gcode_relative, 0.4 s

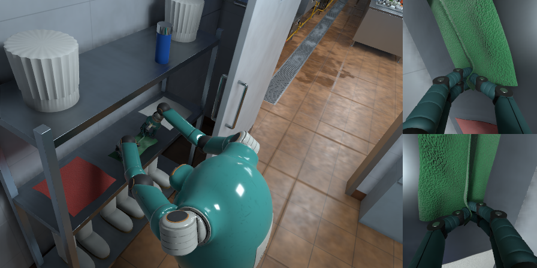R 605 -387 812, 39 8 -92, 90 19 40, 0, tips 0 -7 146, 12 2 148, -12 3 147. L 607 -179 810, 46 -30 -83, -70 46 -55, 0, tips 0 8 145, 12 -3 148, -12 -1 147. Camera -134 662 1950, 27 -72 -64, -86 -48 18

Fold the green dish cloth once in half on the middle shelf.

T1 G91 G1 X4.3 Y0.6 Z-1.7
T2 G91 G1 X8.4 Y0.3 Z-2.5 A-1.5 B-2.7 C-1.4 S0.0
